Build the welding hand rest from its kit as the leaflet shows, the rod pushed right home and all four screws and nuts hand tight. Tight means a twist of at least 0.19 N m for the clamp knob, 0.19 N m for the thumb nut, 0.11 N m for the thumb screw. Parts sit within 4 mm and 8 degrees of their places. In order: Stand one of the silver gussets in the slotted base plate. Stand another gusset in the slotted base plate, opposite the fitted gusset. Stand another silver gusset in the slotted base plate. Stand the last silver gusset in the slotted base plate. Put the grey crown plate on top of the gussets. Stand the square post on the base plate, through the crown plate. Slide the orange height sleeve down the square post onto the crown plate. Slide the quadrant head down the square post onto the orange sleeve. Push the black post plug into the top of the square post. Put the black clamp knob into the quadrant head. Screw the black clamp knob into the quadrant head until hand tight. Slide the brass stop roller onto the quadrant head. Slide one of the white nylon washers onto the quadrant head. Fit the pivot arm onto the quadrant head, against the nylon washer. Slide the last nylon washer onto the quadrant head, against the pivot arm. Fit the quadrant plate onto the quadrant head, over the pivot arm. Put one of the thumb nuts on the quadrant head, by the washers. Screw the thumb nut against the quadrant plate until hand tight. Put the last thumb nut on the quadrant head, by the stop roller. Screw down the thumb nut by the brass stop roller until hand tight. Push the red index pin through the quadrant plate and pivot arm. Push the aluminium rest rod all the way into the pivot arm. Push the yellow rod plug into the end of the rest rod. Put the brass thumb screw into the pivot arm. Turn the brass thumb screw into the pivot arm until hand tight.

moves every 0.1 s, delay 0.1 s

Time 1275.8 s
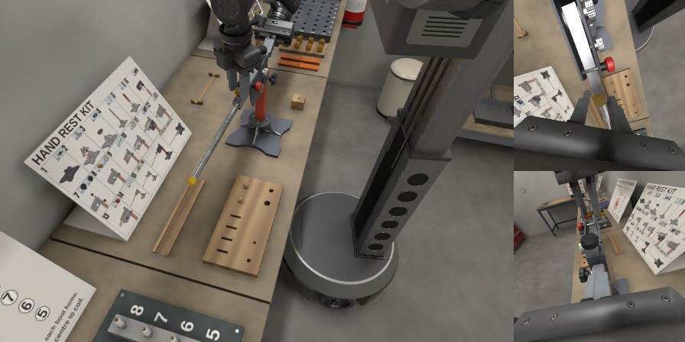C550 R502628457470542414405500533000e546590575 L488621413501600503572501431032e482525357

L500500499499446498500
L500500499499447498500e500503499
L500500499499447499500
L500500500500446499500
L500500500500446499500
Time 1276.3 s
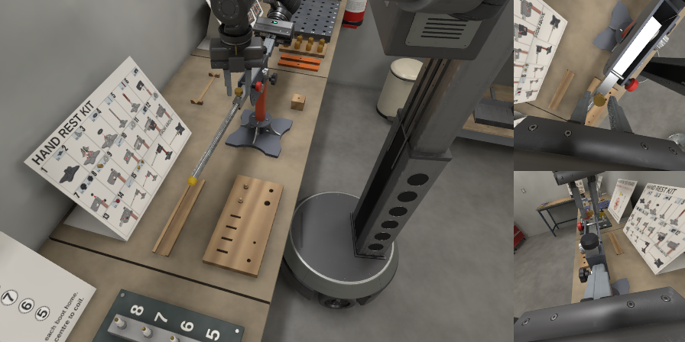C550 R502628457470542414405500533000e545591575 L488621413501600502599499514032e482527356

L500500499500450499500e500503499
L500500499499467499500
hold
L500500500500497500500
hold
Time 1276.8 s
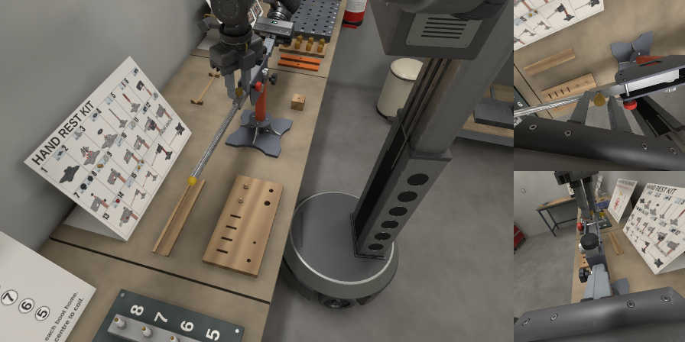C550 R502628457470542414405500533000e545590575 L488621412501600502576498565032e482528356

hold
hold
L500500500500500500494
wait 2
L500500499500500500494
hold
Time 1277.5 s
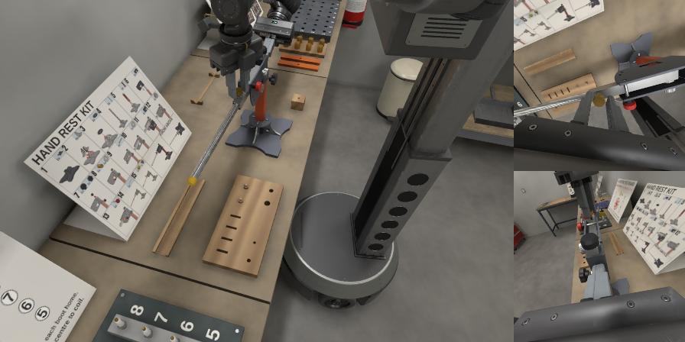C550 R502628457470542414405500533000e545590575 L488621413501600502575498566026e482528356

L500500499500500500494
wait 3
L500500499500500500494
hold
hold
L500500499500522500500
L500500499500543501500
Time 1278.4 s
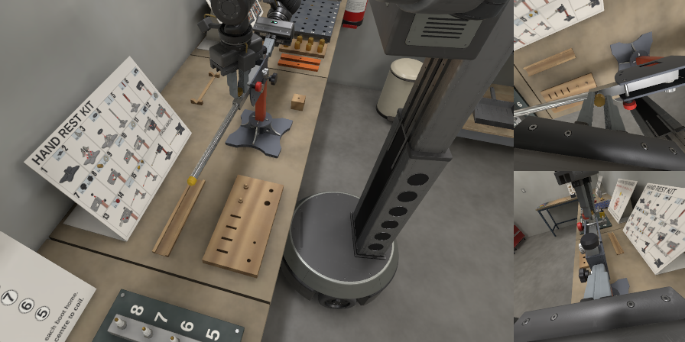C550 R502628457470542414405500533000e545590575 L488621413501600502575498566018e482528355

L500500499501556501500e500495502
L500500499501553501500
L500500499500536501500
hold
hold
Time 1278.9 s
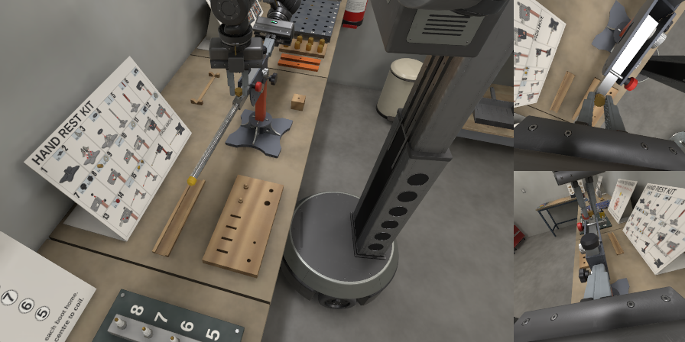C550 R502628457470542414405500533000e546590575 L488621413501600503600499498018e482527356

hold
L500500499500500500500
hold
R500497499 L500498499500511500500
L500498499500532501500
L500498499500549501500
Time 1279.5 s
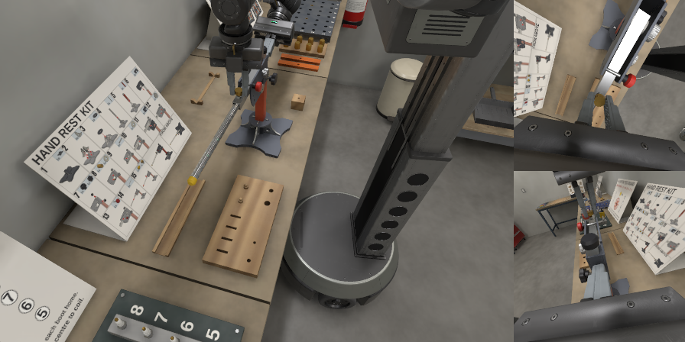C550 R502628457470542414405500533000e546590575 L488621413501600503599500486018e482526356

L500499499500557501500e501493503
R500500499 L500499499500546501500
L500499499500525501500
hold
hold
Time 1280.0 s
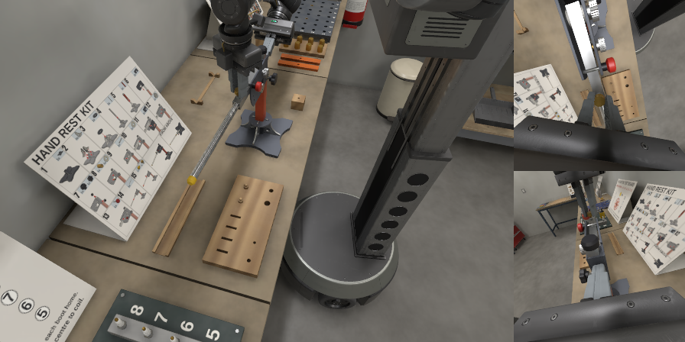C550 R502628457470542414405500533000e545590575 L488621412501600502568501427018e483525357

hold
hold
R500503499 L500502499500521500500
L500502499501543501500
L500501499501556501500
L500501499500553501500e501494503
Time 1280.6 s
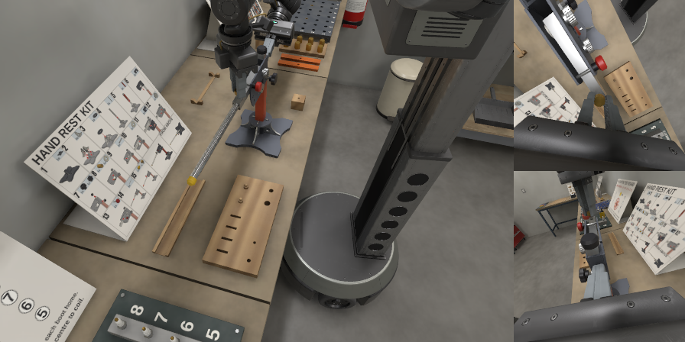C550 R502628457470542414405500533000e546590575 L488621412501600503538502408018e483525357

L500501499500535501500
L500501499500516501500
hold
hold
hold
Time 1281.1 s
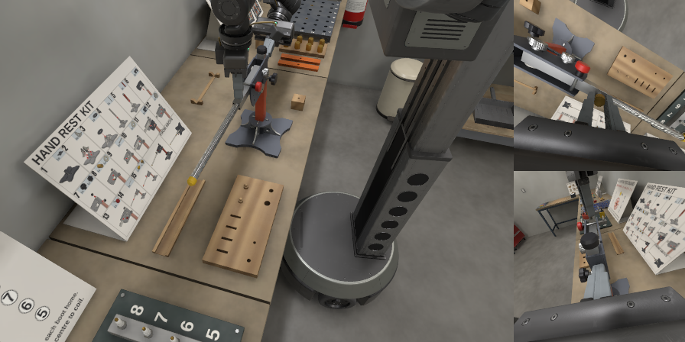C550 R502628457470542414405500533000e545591575 L488621412501600502498503400018e483523357

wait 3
L500501499500521500500
L500501500500543501500
L500501500500556501500
L500500500500553501500e500494504
L500500500500536501500
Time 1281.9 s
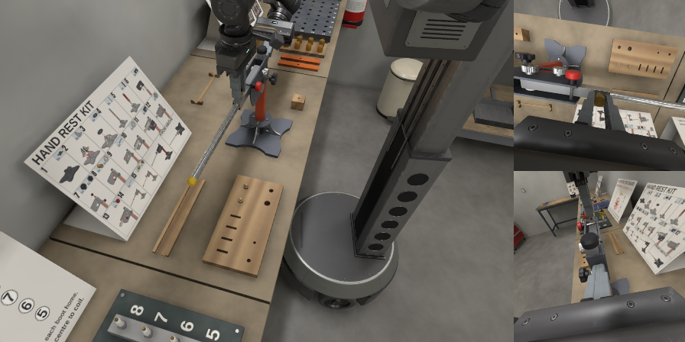C550 R502628457470542414405500533000e545591575 L488621412501600502455503411018e483523357

L500500500500517500500
hold
hold
hold
L500501500501521501500
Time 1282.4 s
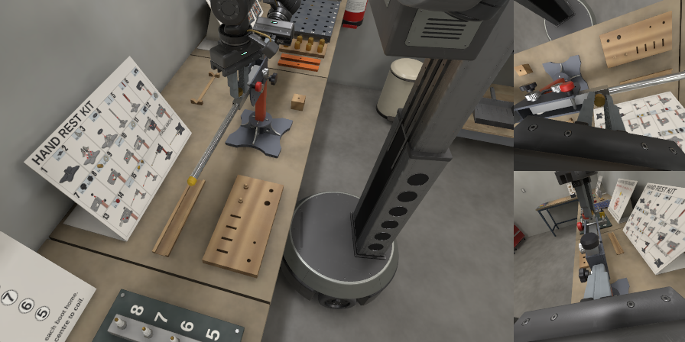C550 R502628457470542414405500533000e545591575 L488621412501600502429502430018e483521358

L500501500501542501500
L500500500501555501500e500495503
L500500500500553501500
L500500500500536501500
hold
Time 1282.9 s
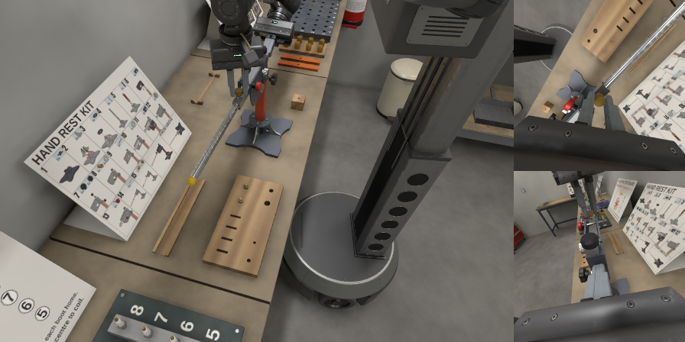C550 R502628457470542414405500533000e546590575 L488621412501600502400501491018e483520359

hold
hold
L501500500500519500500
L500500500501539500500
L500500500501550501500e501495503
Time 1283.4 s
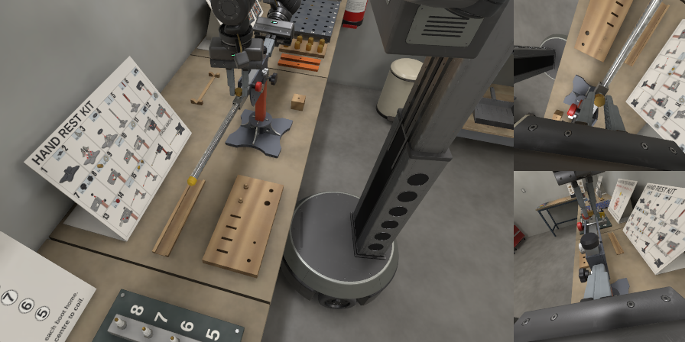C550 R502628457470542414405500533000e546590575 L488621412501600502401500513018e483520359

L500501500501549501500
L501500500500533501500
hold
hold
hold
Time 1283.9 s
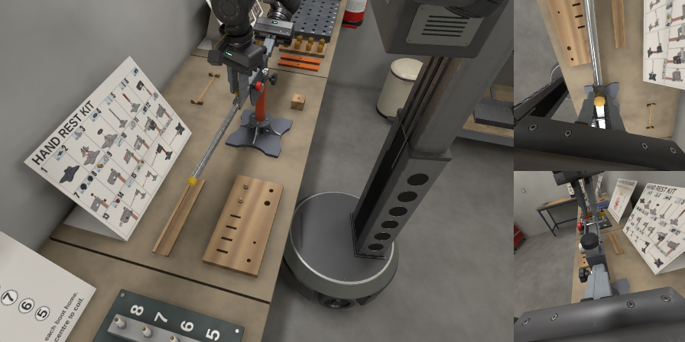C550 R502628457470542414405500533000e546590575 L488621412500600502422499563018e483518360

L500500500500514500500
L500500500500529500500
L500500500500538500500
L501500500500536500500e501495503
L501501500500525500500
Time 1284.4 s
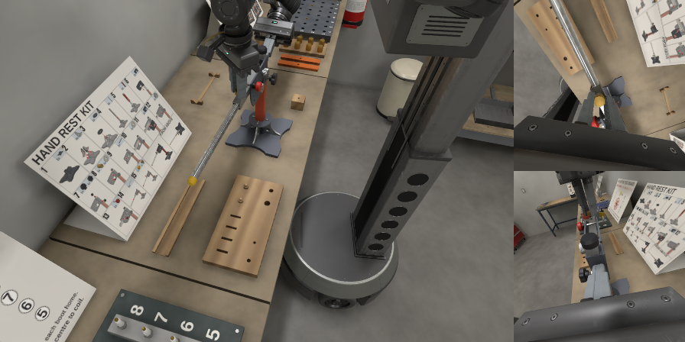C550 R502628457470542414405500533000e546590575 L488621412501600502450499587018e483518360

hold
hold
hold
L500500500500500500515
L500500500500500500514
hold
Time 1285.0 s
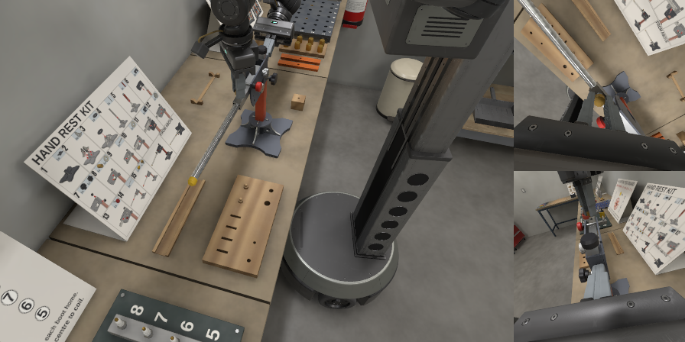C550 R502628457470542414405500533000e546590575 L488621413501600502465498594022e484516361

L500500499
hold
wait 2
L500500500500479499500
L500500500500459499500
L500501500499447499500
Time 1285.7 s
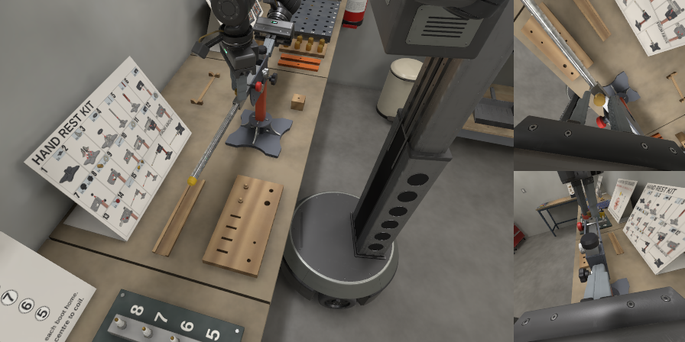C550 R502628457470542414405500533000e546590575 L488621413501600502458499591032e484517361

L500501499499446499500e500503499
L500500499499446499500
L500499500500446499500
L500499500500447499500
L500500499500446499500
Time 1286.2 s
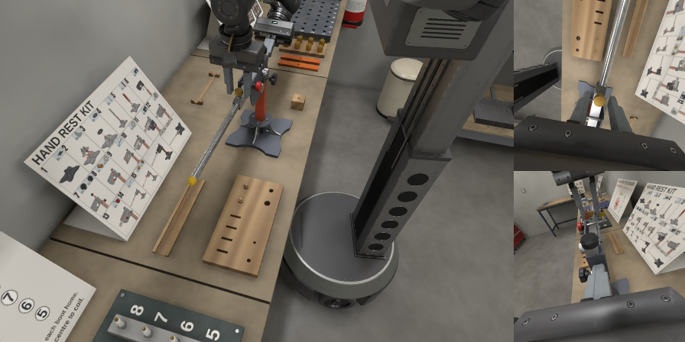C550 R502628457470542414405500533000e545591575 L488621412501600502403501524032e483519359

L500500499499447499500e499503499
L500500500499447499500
L500500500500447499500
L500500500500446499500e500504497
L500500499500445499500
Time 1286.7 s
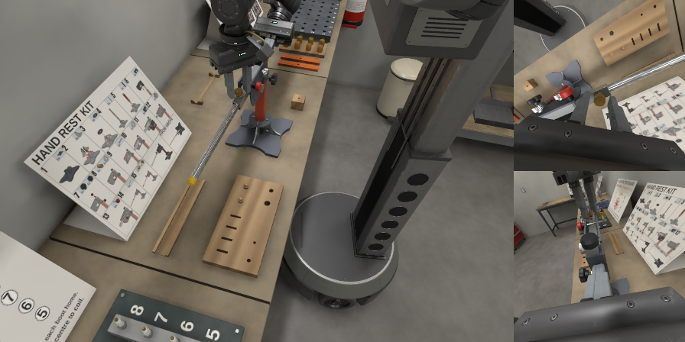C550 R502628457470542414405500533000e545591575 L488621413501600502421502439032e483522358

L500500499499446499500
L500500499499447499500
L500501500499447499500e499503499
L500501500500446499500
L500501500500446499500
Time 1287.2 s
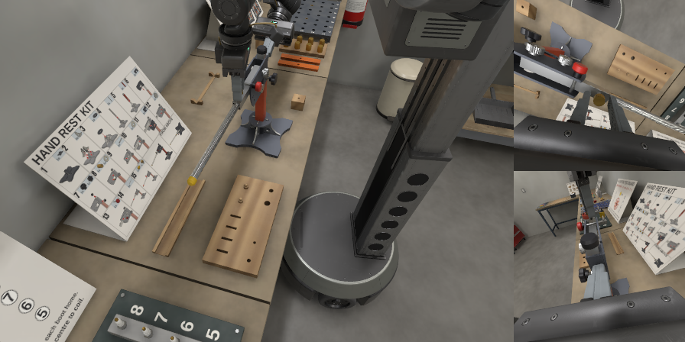C550 R502628457470542414405500533000e545591575 L488621412501600502499502400032e483524357

L500500500500447498500e499503499
L500500500500447498500
L500500500499446499500
L501501499499446499500
L500500499499446499500
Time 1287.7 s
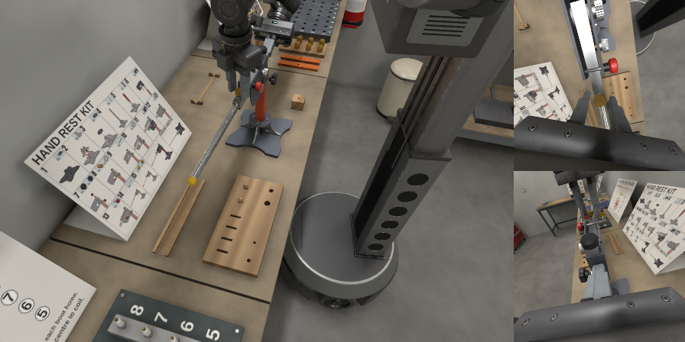C550 R502628457470542414405500533000e546590575 L488622413501600502578501438032e482526356

L500499499500446499500e500502498
L500500500500446499500
L500500500500447499500
L500500499499446498500
L500500499499450498500e501502498
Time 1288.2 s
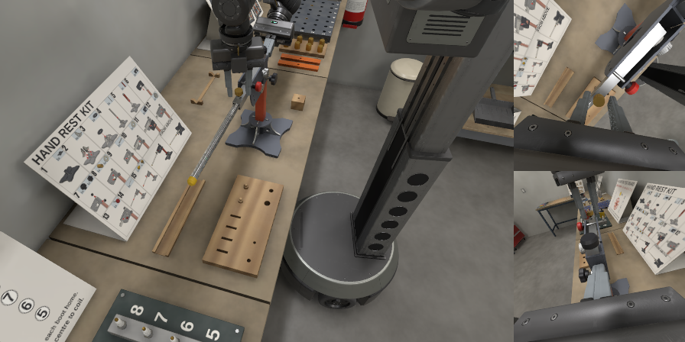C550 R502628457470542414405500533000e546590575 L488622413500600502597499523032e482528356

L500500499500466499500
L500500499500485500500
hold
hold
hold
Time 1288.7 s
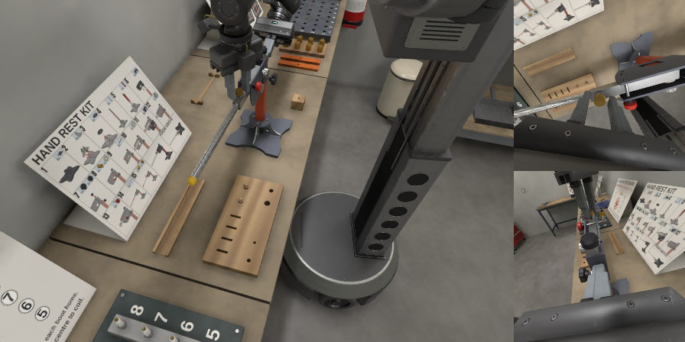C550 R502628457470542414405500533000e545591575 L488621412501600502576498566032e482529355

hold
L500500500500500500493
hold
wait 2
L500500500500500500493
hold
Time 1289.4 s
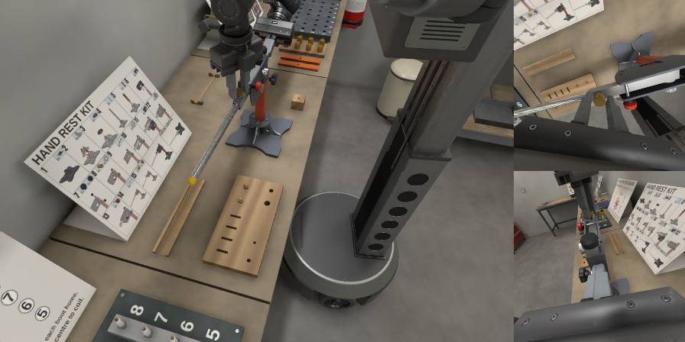C550 R502628457470542414405500533000e545591575 L488622412501600502576498565025e482529355

L500500499500500500493
hold
L500500499500500500493
L500500500500500500504
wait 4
L500500500501521500500
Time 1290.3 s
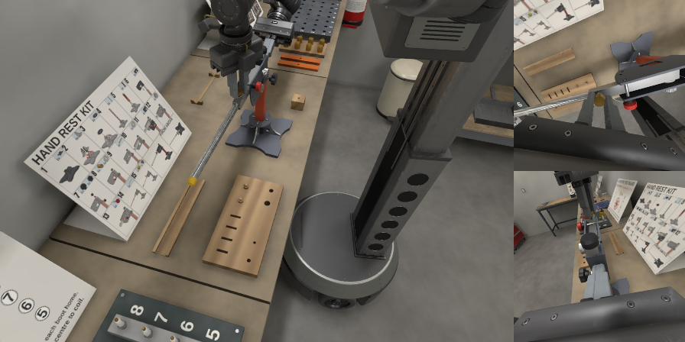C550 R502628457470542414405500533000e545591575 L488622412501600502576498565018e482529356

L500500500501543501500
L500500500501555501500
L500500500500553501500e500494503
L500500500500535501500
L500500500500517501500
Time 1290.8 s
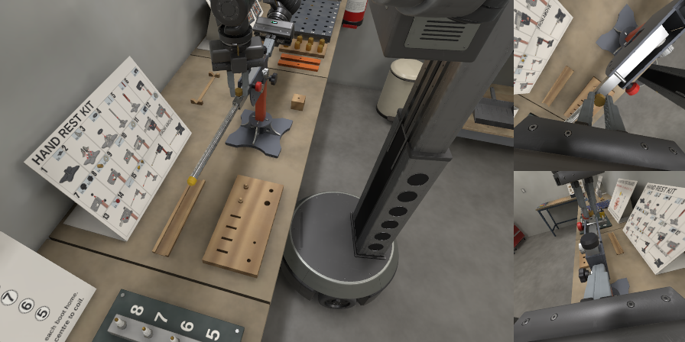C550 R502628457470542414405500533000e545591575 L488622412501600502600499509018e483528356

hold
hold
hold
L500500500500521500500
L500500499501542501500
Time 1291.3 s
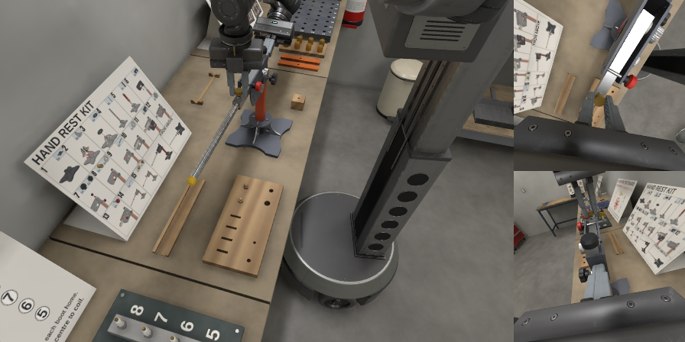C550 R502628457470542414405500533000e545591575 L488622412501600502600500494018e483527356

L500500500501555501500e501495501
L500500500501553501500
L500500500500536501500
hold
hold
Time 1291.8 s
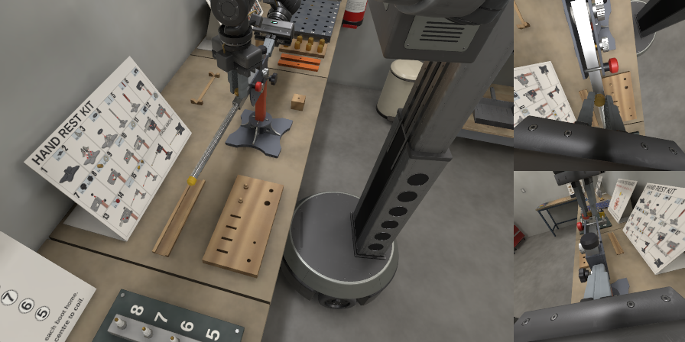C550 R502628457470542414405500533000e545592575 L488622412501600502570501429018e483526356

hold
L500500500500521500500
L500500500500543501500
L500500500501555501500e500494503
L500500499501554501500
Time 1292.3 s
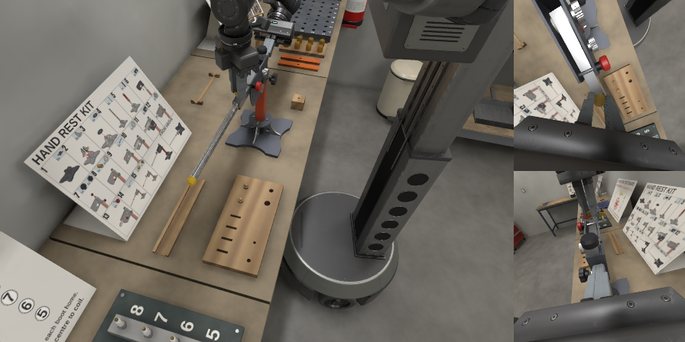C550 R502628457470542414405500533000e545591575 L488622412501600502547502412018e483525357

L500500499500536501500
hold
L500500499500503500500
hold
hold
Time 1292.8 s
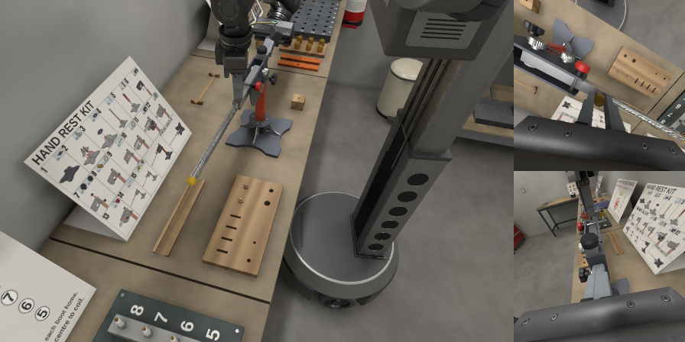C550 R502628457470542414405500533000e545591575 L488622412501600503498503400018e483524357

L501500500500521500500
L501500500500543501500
L501500500500556501500e501494504
L501500500500553501500
L500500500500535501500
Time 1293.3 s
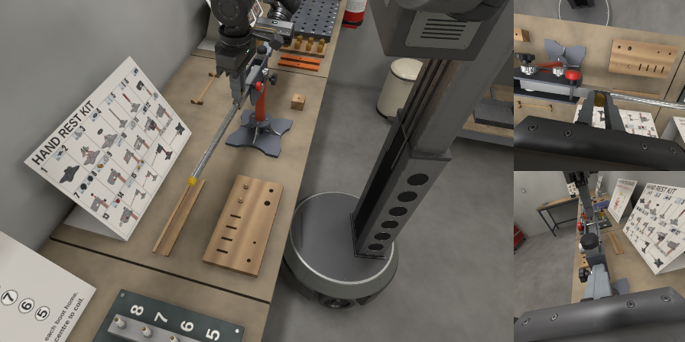C550 R502628457470542414405500533000e545591575 L488622412501600502454503411018e483523358

L500500500500516500500
hold
hold
hold
L500500500501521501500
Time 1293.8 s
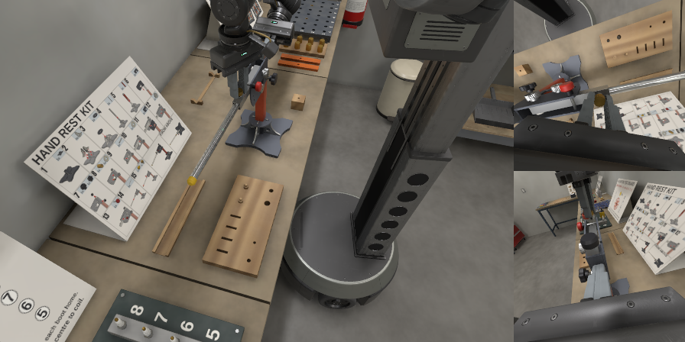C550 R502628457470542414405500533000e545591575 L488622412501600502429502430018e483522358

L500500500501542501500
L500500500501555501500e501494503
L500500500500553501500
L500500500500536501500
hold
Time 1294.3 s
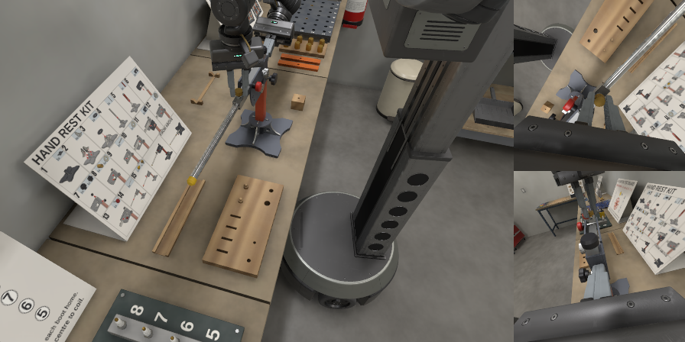C550 R502628457470542414405500533000e545591575 L488622412501600502400501492018e483520359

hold
hold
L500500499500519500500
L500501499501539501500
L500501499501551501500e501495502
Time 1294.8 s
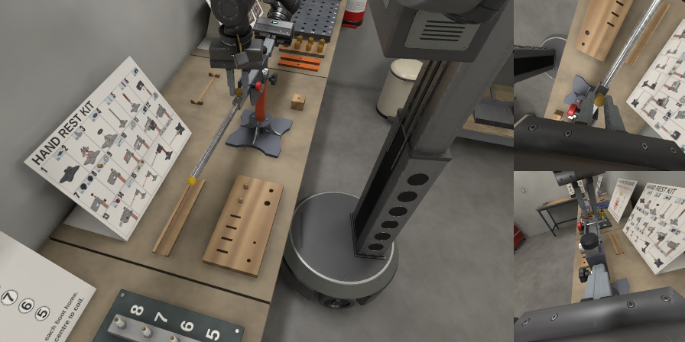C550 R502628457470542414405500533000e545591575 L487622412501600502401501514018e483520359

L500501499500548501500
L500501500500532500500
L500501500500514500500
hold
hold
